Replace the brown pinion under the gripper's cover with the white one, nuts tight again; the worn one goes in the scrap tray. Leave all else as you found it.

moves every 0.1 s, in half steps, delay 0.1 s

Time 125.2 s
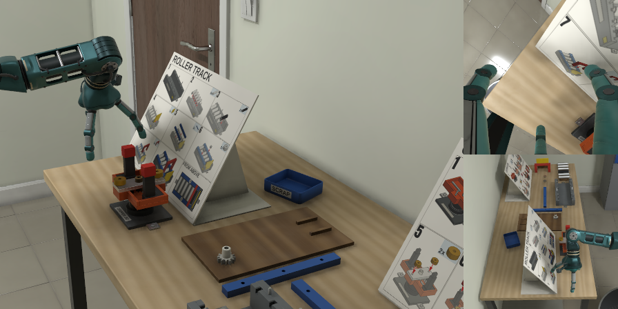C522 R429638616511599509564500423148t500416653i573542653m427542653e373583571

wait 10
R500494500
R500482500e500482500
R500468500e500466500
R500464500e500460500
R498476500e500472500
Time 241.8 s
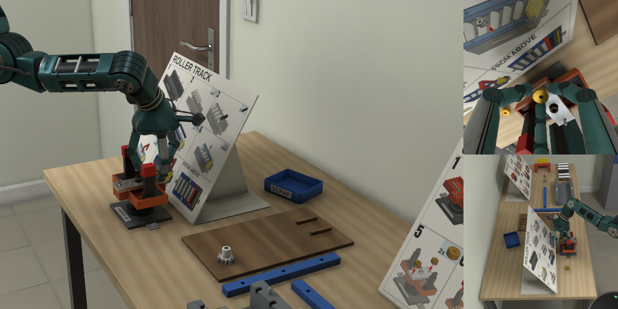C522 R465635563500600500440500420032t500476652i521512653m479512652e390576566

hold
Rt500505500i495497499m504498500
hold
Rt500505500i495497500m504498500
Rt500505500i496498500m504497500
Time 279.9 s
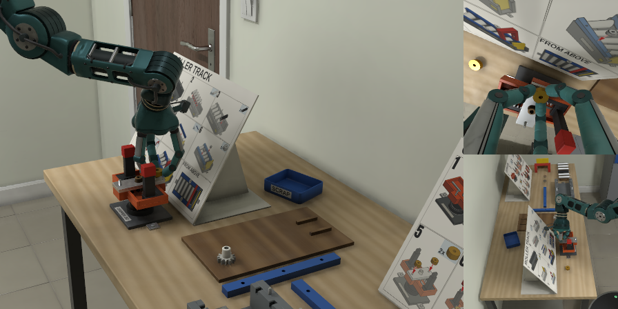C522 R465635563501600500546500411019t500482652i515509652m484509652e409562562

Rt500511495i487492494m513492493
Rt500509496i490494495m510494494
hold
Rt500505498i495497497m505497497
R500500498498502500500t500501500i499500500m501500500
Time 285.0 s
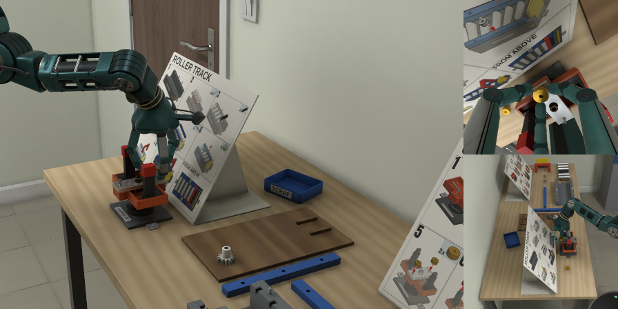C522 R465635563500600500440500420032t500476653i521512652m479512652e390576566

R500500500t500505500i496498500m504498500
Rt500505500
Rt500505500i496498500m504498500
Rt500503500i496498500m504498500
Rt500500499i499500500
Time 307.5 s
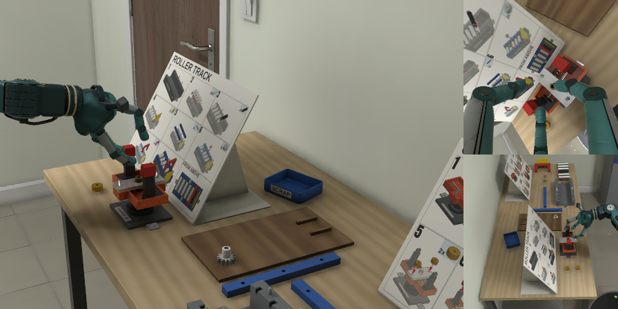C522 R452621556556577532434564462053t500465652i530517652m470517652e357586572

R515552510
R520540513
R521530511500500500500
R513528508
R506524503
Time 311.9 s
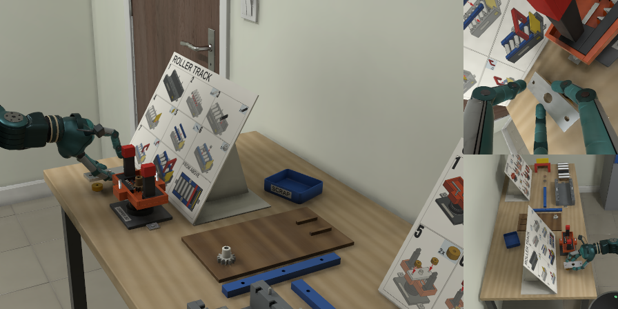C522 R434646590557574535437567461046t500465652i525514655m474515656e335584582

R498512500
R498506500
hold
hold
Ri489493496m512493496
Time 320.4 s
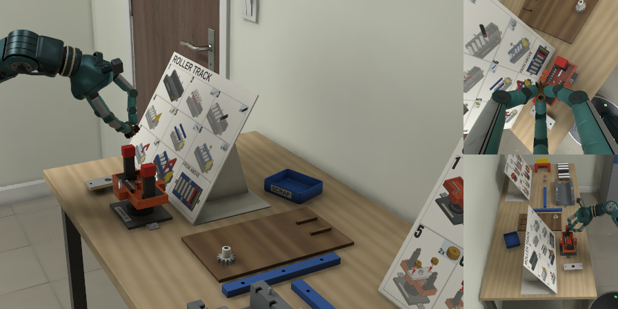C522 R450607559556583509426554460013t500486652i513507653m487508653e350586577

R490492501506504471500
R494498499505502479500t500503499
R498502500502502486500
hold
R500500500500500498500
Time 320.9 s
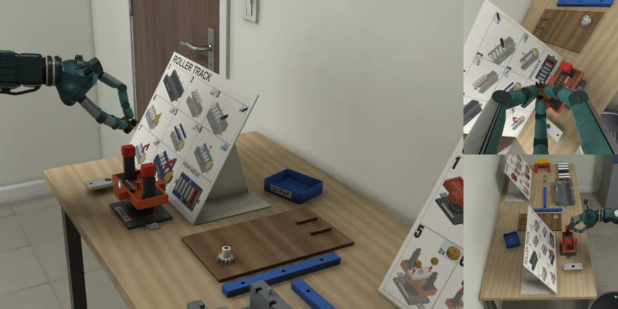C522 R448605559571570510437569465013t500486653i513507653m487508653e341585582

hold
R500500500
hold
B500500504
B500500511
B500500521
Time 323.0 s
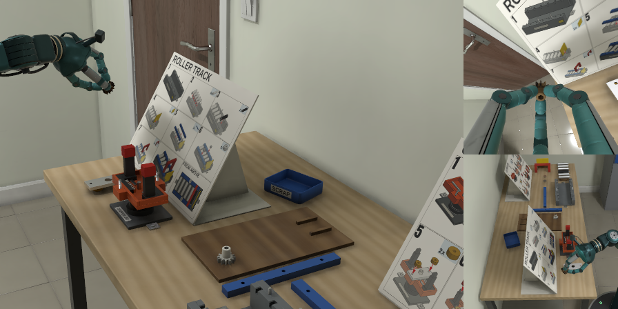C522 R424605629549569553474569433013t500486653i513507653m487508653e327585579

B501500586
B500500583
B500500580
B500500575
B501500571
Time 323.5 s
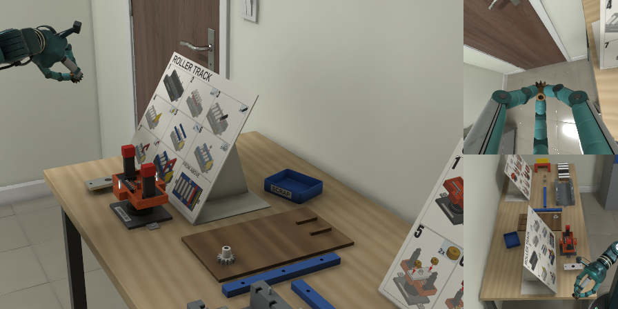C522 R402605649533569564493569428013t500486653i513507653m487508653e322585574

B501500565
B500500559
B500500551
B500500544
B500500536
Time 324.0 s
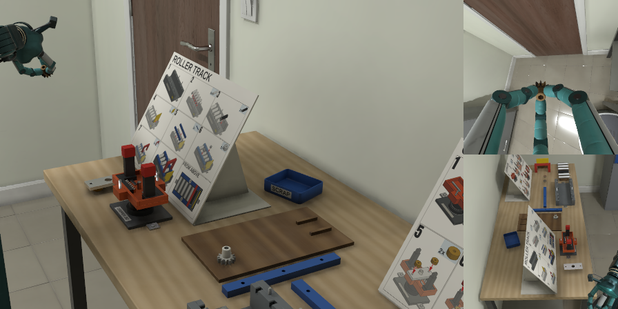C522 R379605662516569570510569429013t500486653i513507653m487508653e319585570

B500500528
R502500500 B500500520
B500500511
R502500500 B499500504
B494500500
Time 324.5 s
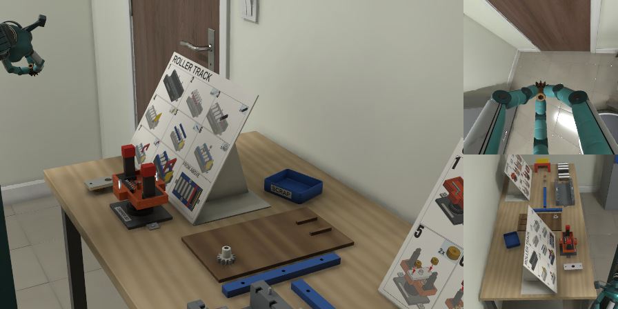C522 R371605664511569571516569430013t500486653i513507653m487508653e318585568

B485500499
R503498496 B475500499
B466500498
B458500497
B450500497
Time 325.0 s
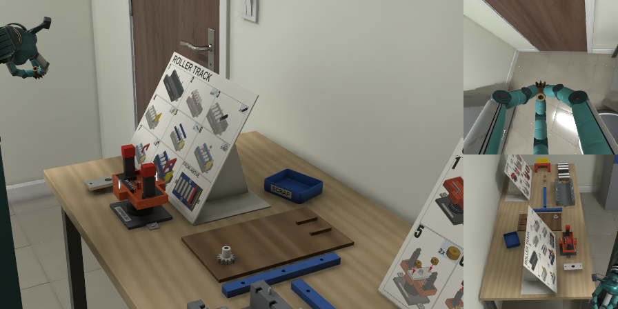C522 R378605656511570571516569430013t500486653i513507653m487508653e323585561

B444500498
B438500499
B434500499
B430500499
B427500499
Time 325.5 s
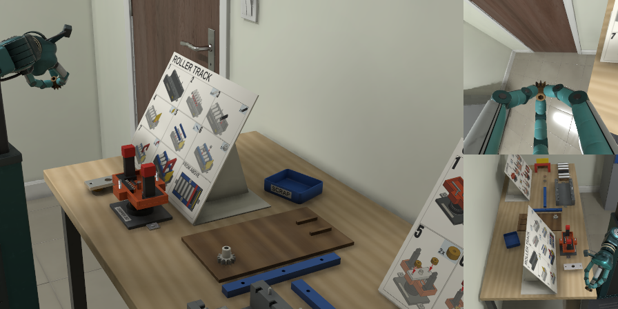C522 R394605634511570571516569430013t500486653i513507653m487508653e341585538

B425500500
B425500500
B426500500
B427500499
B431500499
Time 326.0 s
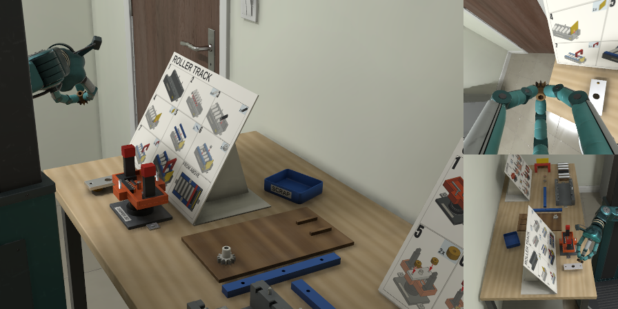C522 R420605600511569571515570430013t500486653i513507653m487508653e363585507

Rm504496497 B435500499
B441500500
B446500500
B453500500
B461500500
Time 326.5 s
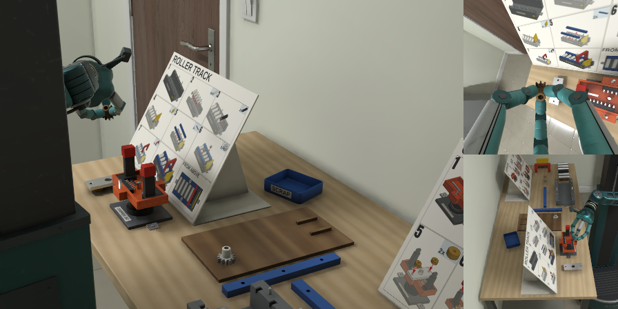C522 R438605575511569571515570430013t500486653i513507653m487508652e383585481

B470500500
Ri496497497m504496498 B478500500
B487500500
B495500499
B500500495
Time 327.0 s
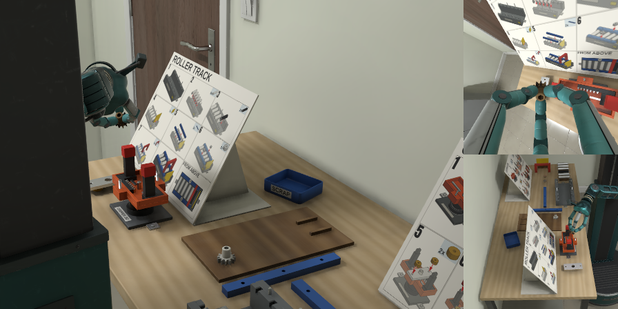C522 R446605565511569571515570430013t500486653i513507652m487508652e391585470

B501500487
B500500478
Ri496497498m504496498 B500500469
Ri496497498m504496498 B500500461
R502500498i496497498m504496498 B500500453
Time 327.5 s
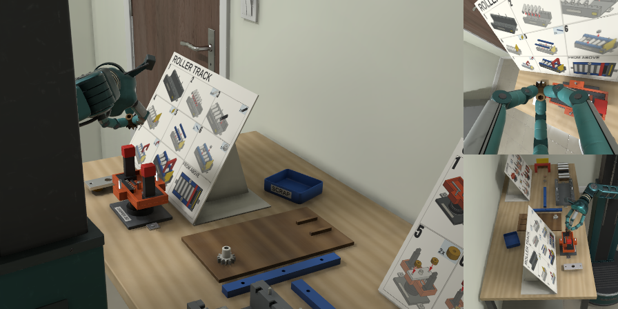C522 R451605563515569570511569429013t500486653i513507652m487508652e392585471

Ri496497498m504496497 B500500445
R500500500i496497498m504496497 B500500438
Ri496497498m504496498 B500500432
Ri496497498m504496498 B500500427
R502500498i496497498m504496498 B500500422
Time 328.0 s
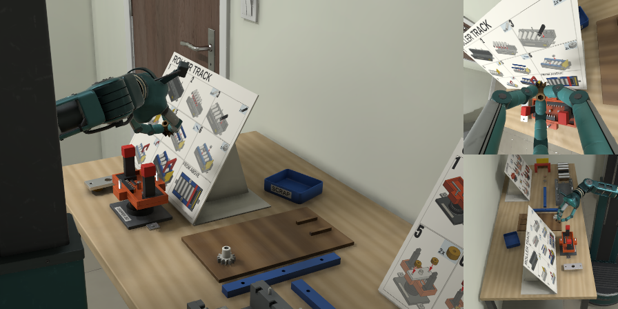C522 R473605552531569565495569428013t500486653i513507652m487508652e394585475

Ri496497498m504496498 B500500418
Ri496497498m504496498 B500500416
Ri496497498m504496498 B500500414
Ri496497498m504496498 B500500412
Ri496497498m504496498 B500500412
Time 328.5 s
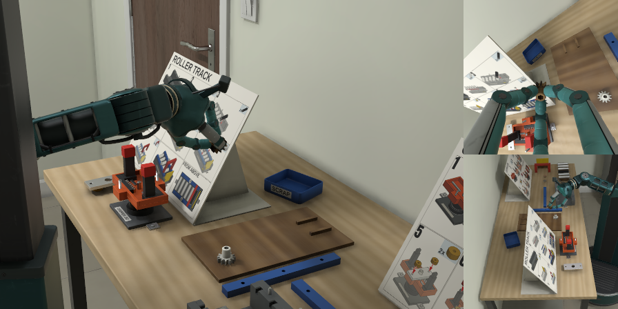C522 R497605530548569553474569433013t500486653i513507652m487508652e399585480

R500500500500502500500i496497498m504496498 B500500411
Ri497497498m504496498 B499500412
Ri497497498m504496498 B499500415
Ri497497498m504496498 B500500418
Ri496497498m504496498 B500500423
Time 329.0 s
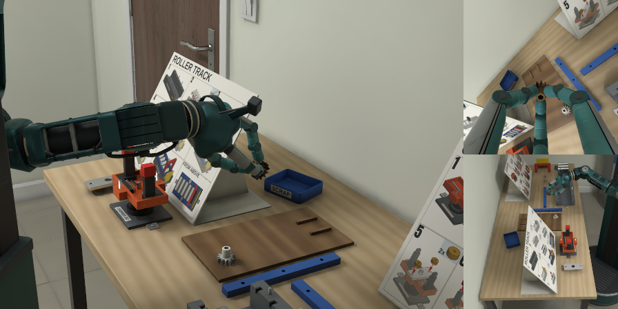C522 R514605500563569535454569444013t500486653i513507652m487507652e405585482

Rm503496498 B500500427
Ri496497499m503496498 B500500432
Ri497497499m503496498 B500500439
Rt500504498i496497498m503496498 B500500446
Ri496497498m503496498 B500500453
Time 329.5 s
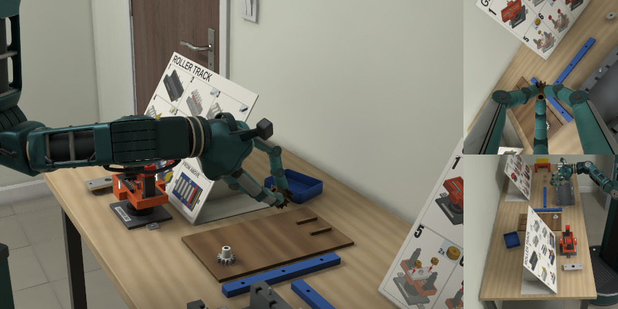C522 R521605475569569519442569457013t500486653i513507653m487507652e411585484

Ri496497498m503496498 B500500460
R500498502i497497498m504496498 B500500469
Ri497497498m504496498 B500500478
R500500502500498500500i496497498m504496498 B500500486
Ri496497498m503496498
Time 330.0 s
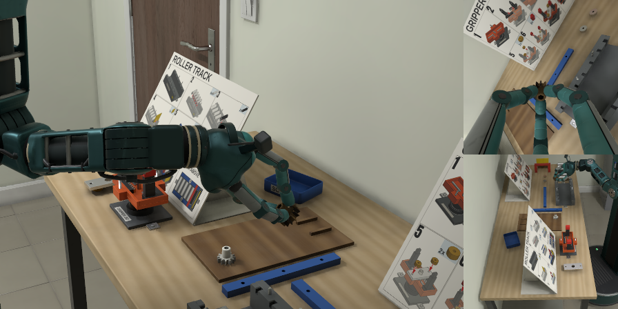C522 R521605462571569511438569464013t500486653i513507652m487507652e413585484

Ri496497498m503496498
Ri496497498m504496498
Ri496497498m504496498
Ri496497498m504496498
Ri496497498m503496498
Ri496497498m503496498
Ri496497498m504496498
Ri497497498m504496498
Ri497497498m504496498
Ri496497498m504496498
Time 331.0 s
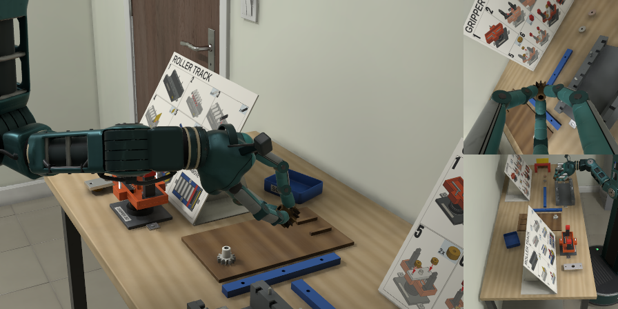C522 R521605462571569511438569464013t500486652i513507652m487508653e414585484

R503498510500498502500m503496498
R508494527499494504500m503496498
R517490551497488506500m504496498
R524486572497482508500i497497499m504496498
R528484589497478510500i497497499m504496498
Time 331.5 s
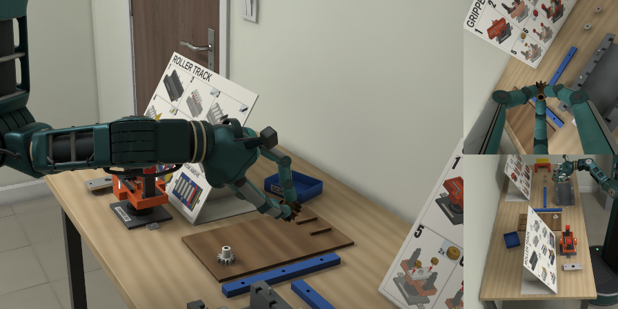C522 R523604467569571514438568461013t500486652i513507652m487507653e414585482

R530482599496476512500i496497498m503496498
R531482606496474514500i496496498m503496498
R531482606496474514500i496496498m503496498
R533482606498474514500i496496498m504496498
R534480604498474514500i496497498m504496498
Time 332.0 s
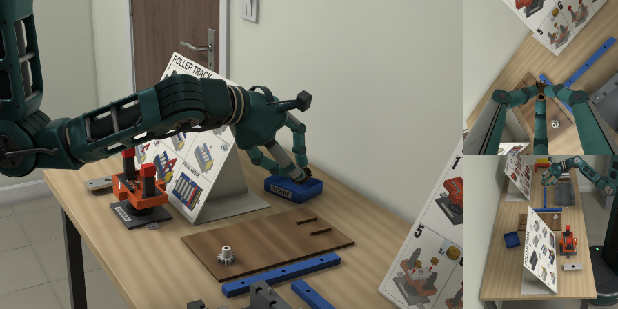C522 R530601489558578523440560447013t500486652i513507653m487508653e425586477

R532480604496474512500i497497498m504496498
R532480604496474512500i497497498m504496498
R531482606496476514500i496496498m504496498
R531482606496476514500i496496498m503496498
R527482605498474512500i496496498m503496498
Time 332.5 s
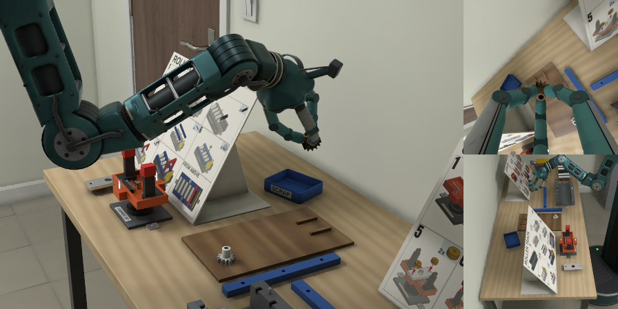C522 R538596519541586531448550431013t500486652i513507653m487507653e446583481

R523482604498474512500i496496498m504496498
R519482604496474514500i496496498m504496498
R517484606496474514500i496496498m504496498
R513484605496474512500i496496498m504496498
R507486604496474512500i496496498m503496498
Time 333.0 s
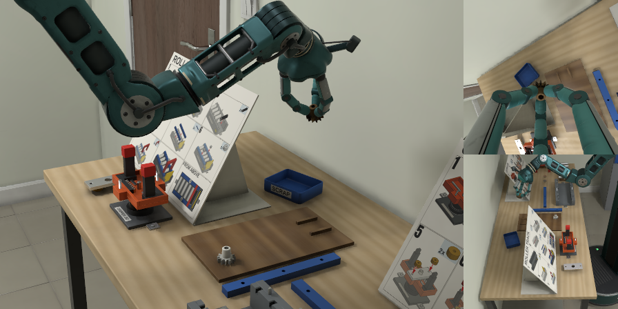C522 R543592544525590535458543420013t500486652i513507653m487507653e466573492

R501486603496474514500i496496498m503496498
R497486605498474514500i496496498m504496498
R492488600498474512500i496496498m504496498
R487490591498476512500i496496498m503496498
R488492571497482510500i496496498m503496498
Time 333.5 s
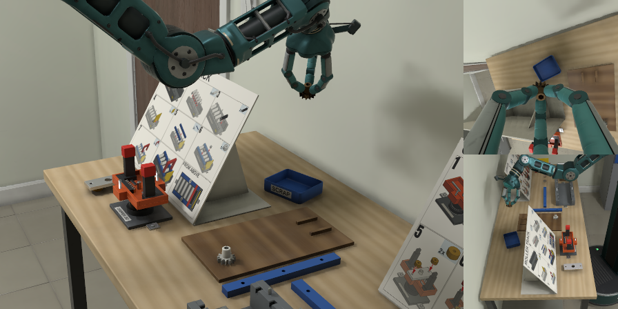C522 R543589573503594535475535410013t500486652i513507653m487507653e480557507

R489494549499488506500t500503499i496496498m503496498
R492498527500492502500i496496498m503496498
Ri496496498m503496498
R500498500500500500500t500504498i496496497m503497497
Ri496496497m503497497
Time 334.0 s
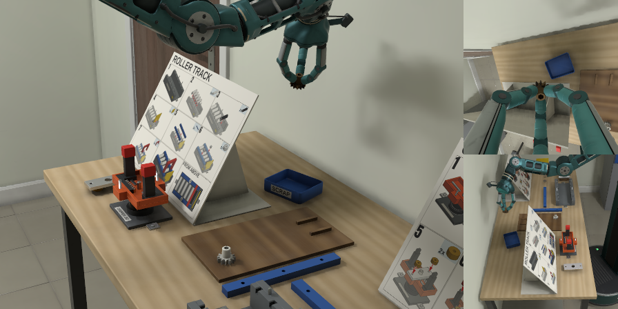C522 R541588585495594533483532407013t500485653i513507653m487507653e485547515

Ri497496497m503497498
R500504500i497496498m503497499
R500512500i497496498m503497499e500512500
R500522500i496496498m504496498e500524500
R500534500i496496498m504496498e500536500
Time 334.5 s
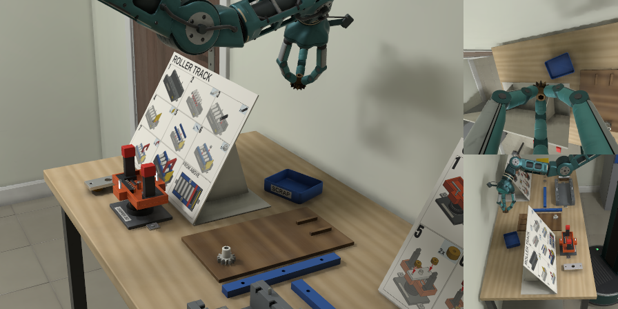C522 R541588585495594534483532407013t500486652i513507652m487508652e485548515

R500542500i496496498m504496498e500542500
R500552500i496496498m503497498e500546500
R500558500i496496498m503497498e500548500
R500552500i496496498m503497498e500546500
R500544500i496496498m503497498e500544500
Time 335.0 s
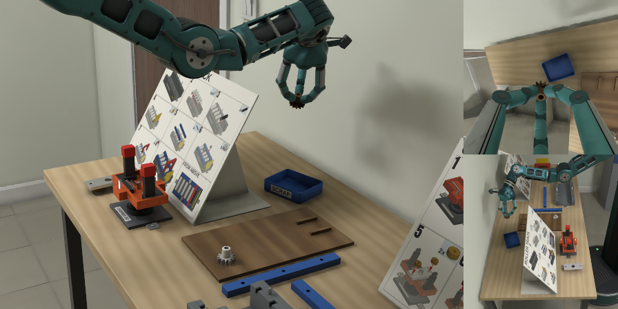C522 R541600585495594534483532407013t500486652i513507652m487508652e485559515

R500542500i496496498m503497498e500544500
R500544500i496496498m503497499e500546500
R500546500i496496498m503497499e500546500
R500546500i496496498m503497499e500546500
R500546500i496496498m504496498e500546500
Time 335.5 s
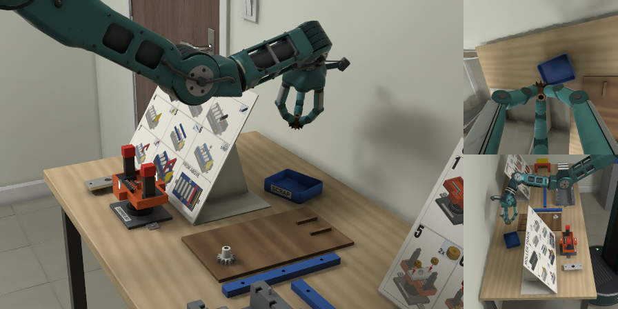C522 R541612585495594534483532407013t500486652i513507653m487508653e485570515

R498546500i496496498m504496498e500546500
R498542500i496496498m504497498e500544500
R500542500i496496498m503497498e500542500
R500542500i496496498m503497498e500542500
R500540500i496496498m503497498e500542500
